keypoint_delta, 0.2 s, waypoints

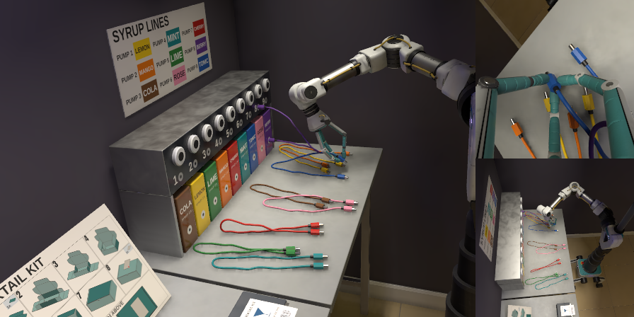R 314 742 1586, 44 88 -16, -88 46 12, 12, tips 0 -16 197, 8 5 198, -10 5 198. Base. Camera 1681, -4 41 91, 99 10 0

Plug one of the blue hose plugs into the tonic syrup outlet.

R470490480511498516489502484t500521493i469483483m532483483 B501500500
